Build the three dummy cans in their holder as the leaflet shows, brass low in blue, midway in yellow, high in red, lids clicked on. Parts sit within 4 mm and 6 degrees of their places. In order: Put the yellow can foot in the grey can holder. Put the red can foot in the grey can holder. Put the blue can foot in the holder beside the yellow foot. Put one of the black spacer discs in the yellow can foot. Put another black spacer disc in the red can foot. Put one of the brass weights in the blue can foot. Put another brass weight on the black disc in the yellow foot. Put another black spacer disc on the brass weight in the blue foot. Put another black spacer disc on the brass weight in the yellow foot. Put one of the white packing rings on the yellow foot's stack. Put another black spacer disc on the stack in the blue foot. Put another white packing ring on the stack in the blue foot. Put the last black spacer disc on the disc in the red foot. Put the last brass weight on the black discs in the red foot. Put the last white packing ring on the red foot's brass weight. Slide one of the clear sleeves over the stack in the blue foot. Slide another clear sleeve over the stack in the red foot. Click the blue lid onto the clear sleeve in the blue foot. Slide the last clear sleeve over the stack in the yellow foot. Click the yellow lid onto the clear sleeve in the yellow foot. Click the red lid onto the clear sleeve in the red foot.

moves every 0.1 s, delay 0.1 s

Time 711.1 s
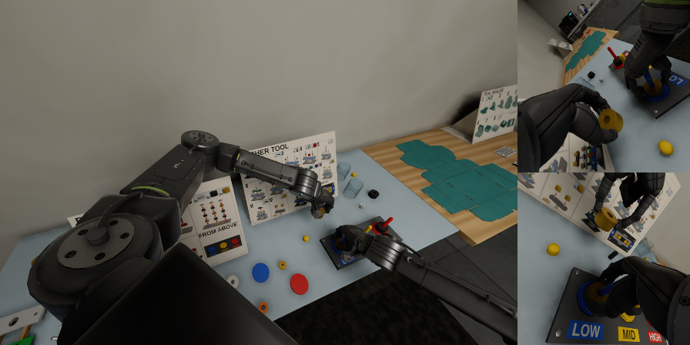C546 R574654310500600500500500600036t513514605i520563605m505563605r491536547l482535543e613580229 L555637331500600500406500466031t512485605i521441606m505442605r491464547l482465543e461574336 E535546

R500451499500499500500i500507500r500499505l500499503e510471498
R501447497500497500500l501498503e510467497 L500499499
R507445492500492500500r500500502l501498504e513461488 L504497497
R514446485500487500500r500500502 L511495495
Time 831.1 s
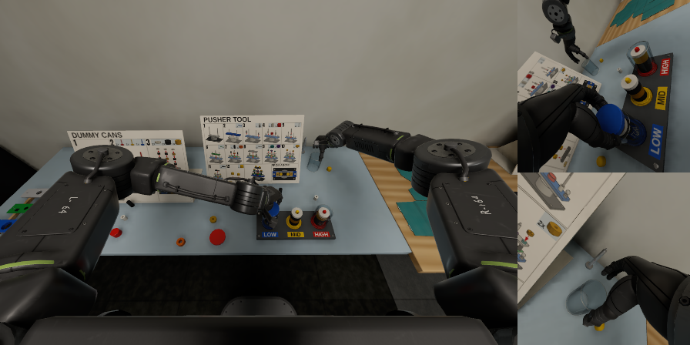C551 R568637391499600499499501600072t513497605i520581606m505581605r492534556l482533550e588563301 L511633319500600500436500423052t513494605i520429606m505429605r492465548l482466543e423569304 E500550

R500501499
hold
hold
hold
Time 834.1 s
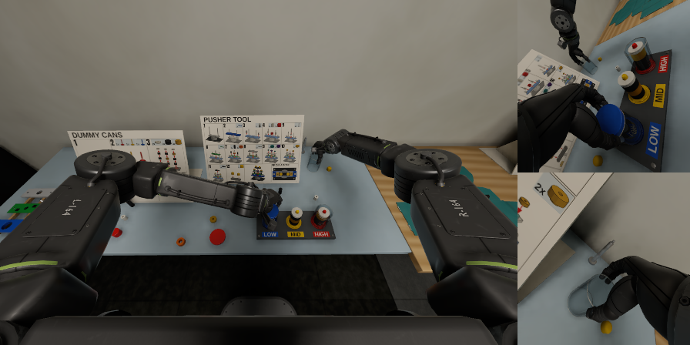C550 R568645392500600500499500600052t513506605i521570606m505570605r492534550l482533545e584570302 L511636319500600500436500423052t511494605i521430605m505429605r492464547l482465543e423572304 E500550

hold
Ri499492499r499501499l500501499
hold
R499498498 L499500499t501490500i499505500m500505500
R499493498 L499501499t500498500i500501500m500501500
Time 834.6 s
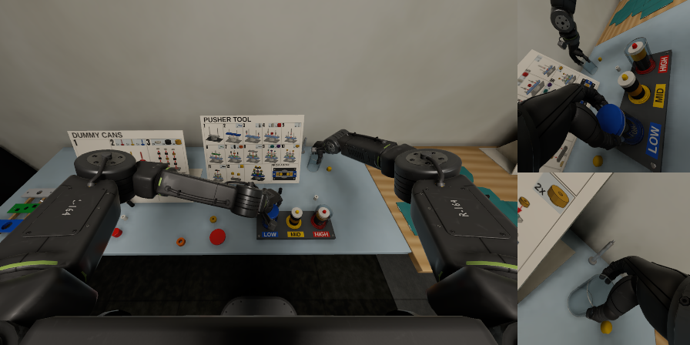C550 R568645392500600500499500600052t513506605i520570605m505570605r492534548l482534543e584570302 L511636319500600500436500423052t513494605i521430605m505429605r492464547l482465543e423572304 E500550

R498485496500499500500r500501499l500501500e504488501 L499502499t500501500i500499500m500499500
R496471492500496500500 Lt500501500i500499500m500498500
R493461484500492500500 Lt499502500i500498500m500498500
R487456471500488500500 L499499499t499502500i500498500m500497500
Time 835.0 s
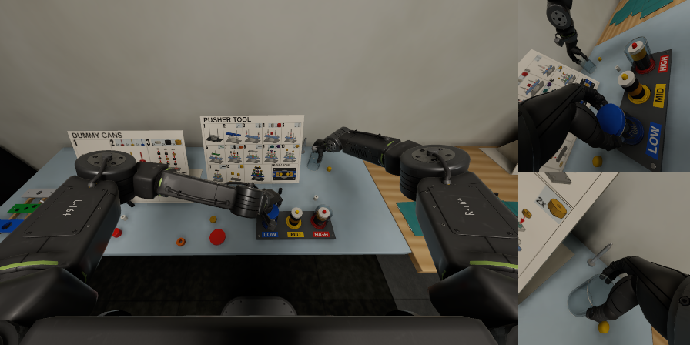C551 R568641391500600500498500600052t513506605i520570605m505570605r491535547l482535543e586566301 L511637319500600500436500423055t513496605i521428605m505428606r492464547l482465543e423572303 E500550

R481458459500486500500 L500496499t500506500i500491500m500493500r500501501l500500501
R477464449499485500500 L500492499t500506500i499491500m500492500r500503503l501502502
R474471444499484500500e533477475 L498487498500499500500r500501504l500501504e500497500
R472477441499484500500e528482476 L492481499500497500500r500501503l500501503e494487501
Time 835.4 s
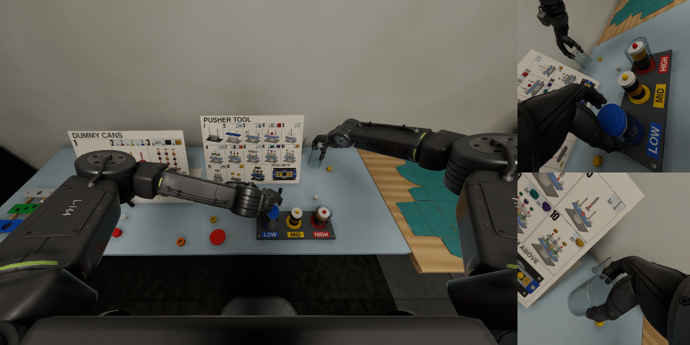C550 R563628380500600501483499599052t513506605i520570605m505570605r491535547l482535543e599555295 L511636319500600500436500423068t512502605i521420605m505421606r492465548l482466544e423572303 E500550

R471481440499484500500e525486477 L482478499500494500500r500500505e485485498
R471485439499484500500e522490478 L467481499500490500500m501499500l500500501e472486492
R471487438499484501500e519493479 L452487497500487500500r500500504l501500501e462490484
R470489438499484501500 L442495497500485500500r500500502l501500501e454493477
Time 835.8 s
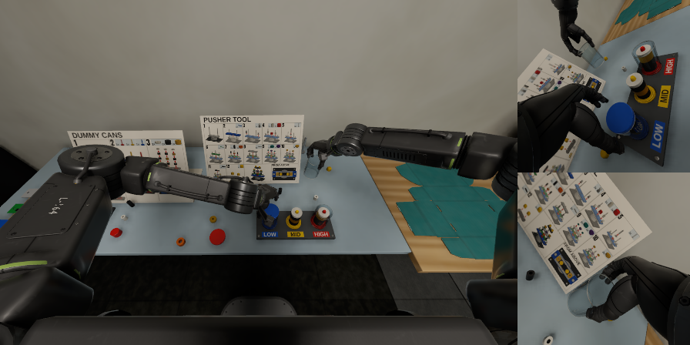C550 R553621361501600501465499594052t513506605i520570605m505570605r491535547l482535543e608549286 L506630319500600500441500419072t512503605i520418605m505419606r492466554l482467547e418568303 E500550

R470489438499484500500 L437501497500483500500l500500501
R470491438499484500500 L436505497500483500500l500500501
R471492440499484500500 L436508497500483501500l500500501
R473495443499485501500 L436510497500483501500l500500501e458498461
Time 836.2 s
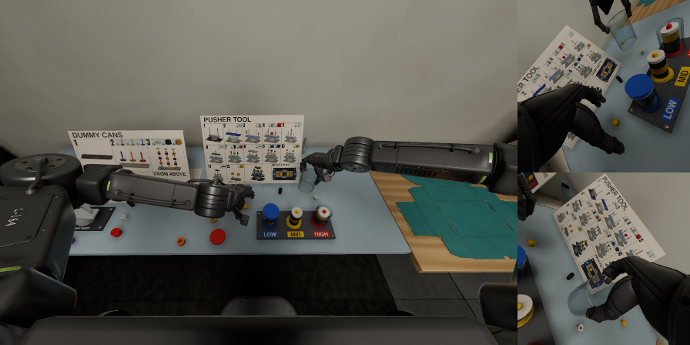C550 R544617340501600501448499586052t513506605i520570605m505570605r491535547l482535543e615548280 L486629319501600500457501410073t512503605i520418605m506418606r492466555l482467548e402566294 E500550

R476498449499487500500 L438511498500484501500l500500501
R482501462 L442513498500485500500
R488504475499496500500 L450514498499487500500
L465513498500491501500
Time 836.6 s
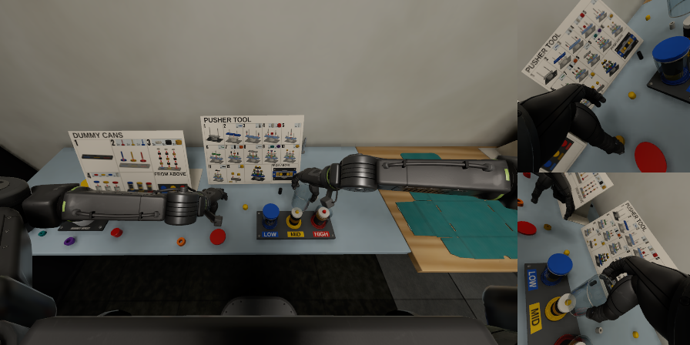C550 R536617323500600501436499577052t513506605i521570605m505570605r491535547l482535543e617549277 L465633319500600500475500403073t512503605i520418605m506418606r492466555l482467549e388566280 E500550

R498502494 L479512498
L491507499
hold
L499500499500500500500
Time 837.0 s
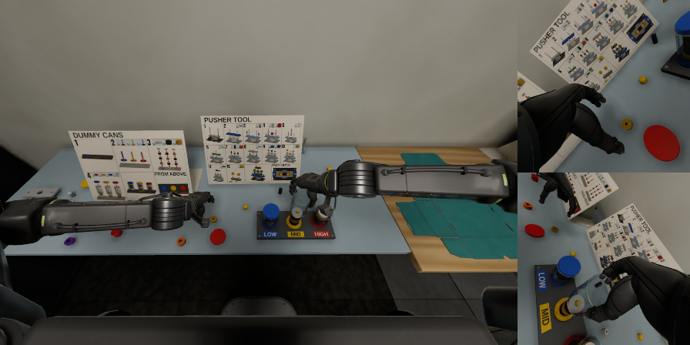C550 R534618320500600500435500576052t513506605i521570605m505570605r491535547l482535543e617550277 L455637318500600500483500401073t512503605i520418605m506418606r492466555l482467550e383567273 E500550

hold
hold
hold
hold
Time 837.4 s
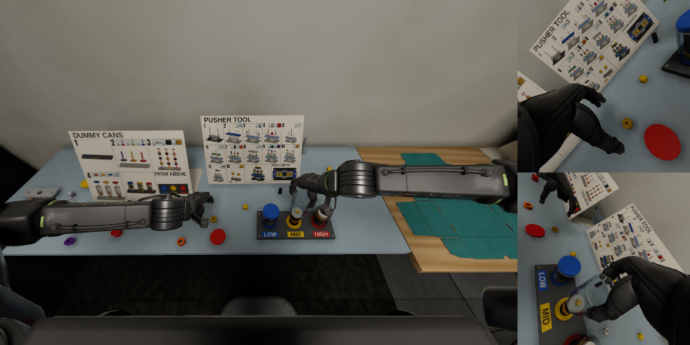C550 R534618320500600500435500576052t513506605i521570605m505570605r491535547l482535543e617550277 L455637318500600500483500401073t512503605i520418605m506418606r492466555l482467550e383567273 E500550

L501500499
R501500500
L501500499
hold
R500500499
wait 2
R500505498
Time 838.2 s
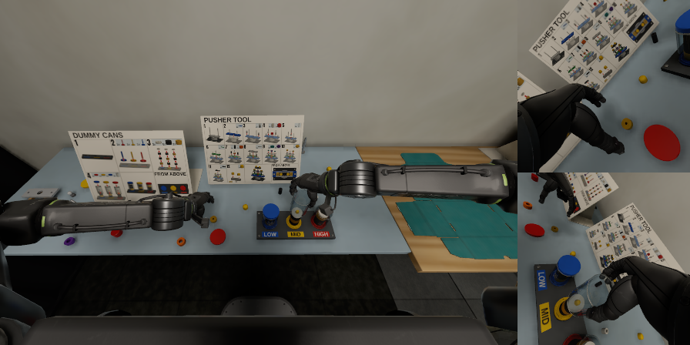C550 R534618320500600500435500576052t513506605i521570605m505570605r491535547l482535543e617550277 L455637318500600500483500401073t512503605i520418605m506418606r492466555l482467550e383567273 E500550

R500512498
R500526498
R500538499e494519508
R501547499e492524509
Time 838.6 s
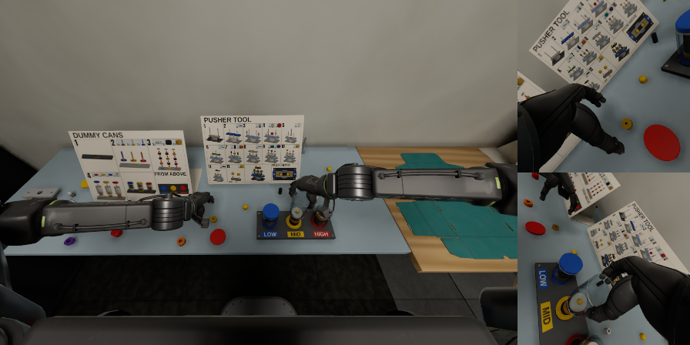C550 R534622320500600500435500576052t513506605i521570605m505570605r491535547l482535543e616553278 L455637319500600500483500401073t512503605i520418605m506418606r492466555l482467550e383567273 E500550

R500548499e491526509
R500539498e494521506
R500527498
R501515498
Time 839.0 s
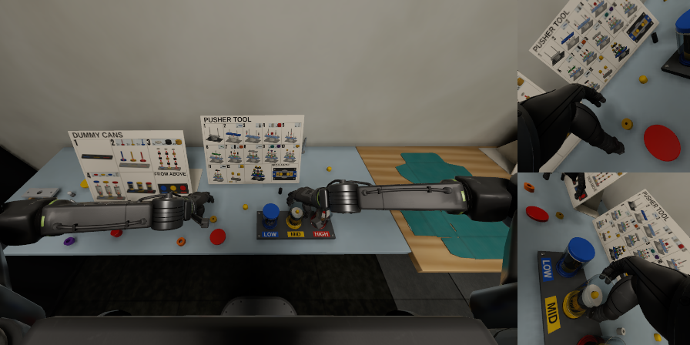C550 R534637320500600500435500576052t513506605i521570605m505570605r491535547l482535543e614560280 L455637318500600500483500401073t512503605i520418605m506418606r492466555l482467550e383567273 E500550

R500508499
R500504499
hold
hold
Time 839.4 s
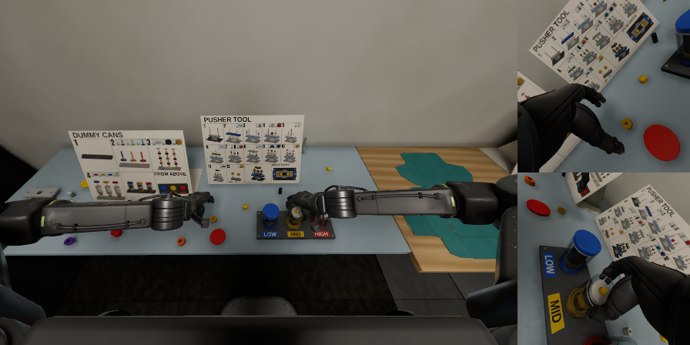C550 R535642320500600500435500576051t513506605i521570605m505570605r491535547l482535543e613563281 L455637319500600500483500401073t512503605i520418605m506418606r492466555l482467550e383567273 E500550

Rt502512499i498494500m500495499r500501500
R500500499t501504500i499498500m500498500r500501500
R500499499t500499500i500501500m500501500r500499500
R500497499i501501500m500502500r500499500
R500493499t500499500i501502500m500502500
R500486499t500498500i500503500m500503500
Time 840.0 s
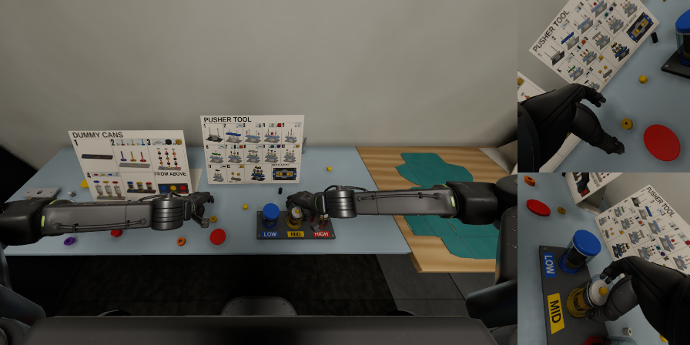C550 R535641320500600500435500576055t513504605i520571605m505571605r492535547l482535543e613563281 L455637319500600500483500401073t512503605i520418605m506418606r492466555l482467550e383567273 E500550

R500473498500499500500t500495500i500507500m500507500r500500501l500499501
R501462496500497500500t500493500i499509500m500509500r500498502l500500502
R502457490500496500500t500496500r500499505l500499504
R503461483500494500500l500499502e512476486
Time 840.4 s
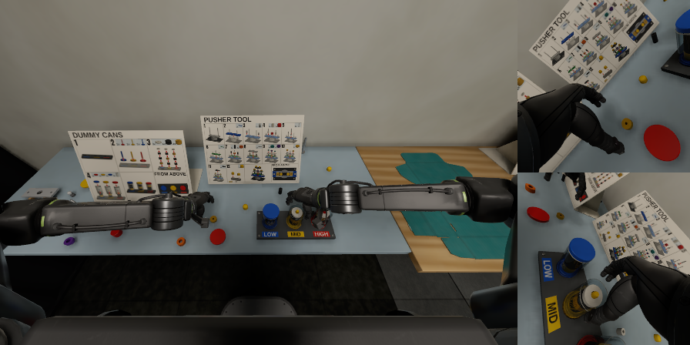C550 R535634320500600500434500575067t513499605i521579605m505578605r492534548l481535544e615558279 L455637318500600500483500401073t512503605i520418605m506418606r492466555l482467550e383567273 E500550

R506477471500493500500r500500503l501498503e514487480
R507497461500493500500r500500502l501499503e514499477
R503517453499492500500r500500502e511512481
R495529451499492500500r500500502e504521491
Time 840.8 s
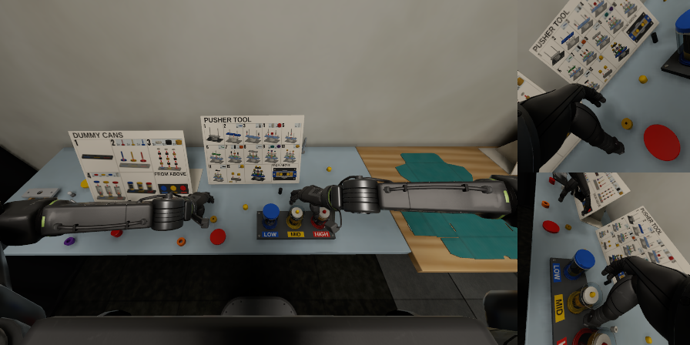C550 R536625312500600501429499570071t513497605i520582605m505581605r492534553l482533548e620554273 L455637318500600500483500401073t512503605i520418605m506418606r492466555l482467550e383567273 E500550

R480536456499491500500l500500501e493528510
R467538464500491500500r500500501e479534527
R459535474500491500500
R457531480500492501500
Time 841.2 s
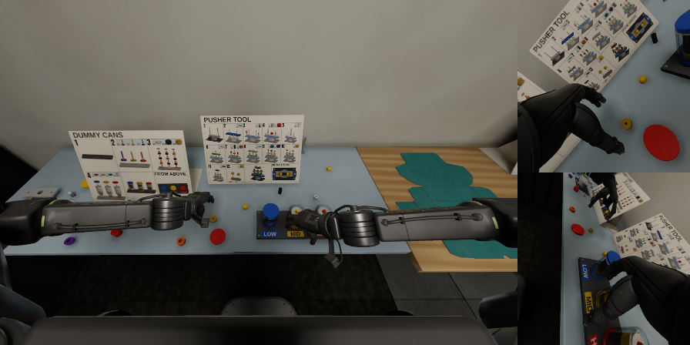C550 R531636297500600500422500563071t513497605i520582605m505581605r492534555l482533550e618562274 L455637319500600500483500401073t512503605i520418605m506418606r492466555l482467550e383567273 E500550

R465523486
R476516490500497501500
R488509494
hold
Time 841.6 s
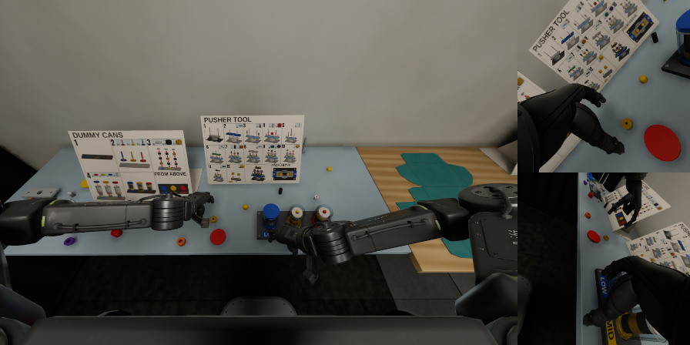C550 R519645291500600500418500557071t513497605i520582605m505581605r492534555l482533550e608573283 L455637318500600500483500401073t512503605i520418605m506418606r492466555l482467550e384567273 E500550

hold
hold
hold
B501506500
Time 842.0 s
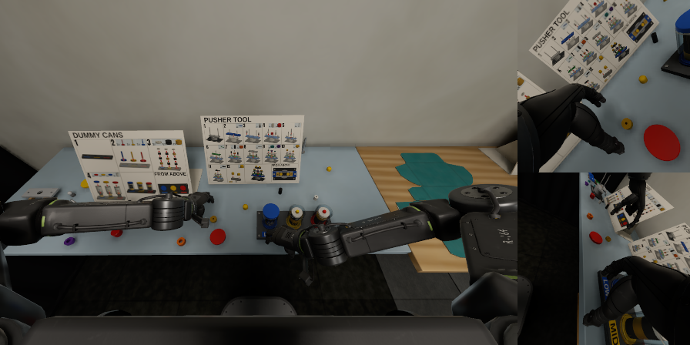C550 R518646291500600500418500557071t513497605i520582605m505581605r492534555l482533550e607575284 L455637319500600500483500401073t512503605i520418605m506418606r492466555l482467550e383567273 E500550

B503515500
B506526500
B508536500
B510545500
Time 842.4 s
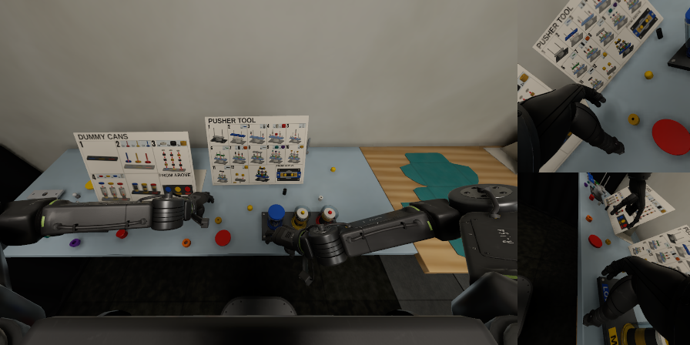C550 R517647291499600500418499557071t513497605i520582605m505581605r492534555l482533550e607575285 L454637319499600500483500401073t512503605i520418605m506418606r492466555l482467550e383567273 E500550

B511552501
B512557501
B513560500
B514562500
